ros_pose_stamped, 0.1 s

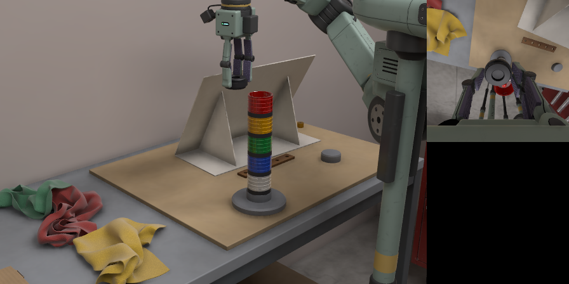R 459 280 322, 2 1 -100, 47 -89 0, 54. Base. Camera -564 902 613, 82 -45 -35, -49 -87 -2
pose: {position: {x: 0.4585, y: 0.2796, z: 0.3224}, orientation: {x: -0.971, y: -0.240, z: -0.009, w: 0.002}}
gripper: {position: 0.0542}
base: {forward: 0.0000, left: 0.0000, turn_left: 0.000}

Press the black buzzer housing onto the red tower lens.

pose: {position: {x: 0.4266, y: 0.2515, z: 0.3204}, orientation: {x: -0.971, y: -0.240, z: -0.001, w: 0.001}}
gripper: {position: 0.0443}
